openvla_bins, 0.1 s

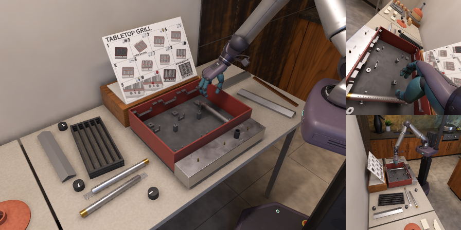R 166 -98 1153, 0 79 62, -94 21 -27, 42, tips 15 18 124, 24 75 125, 6 75 125, -10 40 66, -22 39 59. Base. Camera 833, 1 -77 -64

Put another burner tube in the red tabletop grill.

122 128 124 128 138 136 111 128 128 128 128 128 128 128 128 128 128 128 128 128 128 128 128 128 128
